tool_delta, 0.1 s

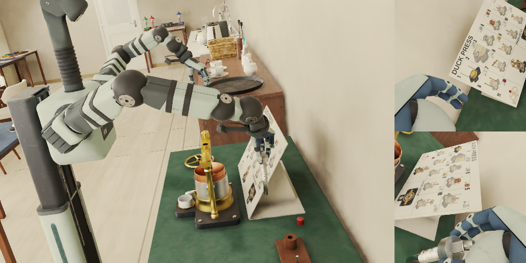R 117 474 1001, 1 100 0, 44 0 90, 25, tips 13 19 104, 20 57 105, 5 56 105, -9 36 47. L -47 379 1604, 0 100 0, -90 0 43, 44, tips 13 -11 105, 20 -67 105, 6 -68 105, -8 -34 56. Base. Camera 759, -5 34 94, 99 15 0

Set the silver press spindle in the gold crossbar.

R538522466500501483485t501520494i499491497m500490496r500500500 L500500500t501500500m500500500r500500500 B500500500
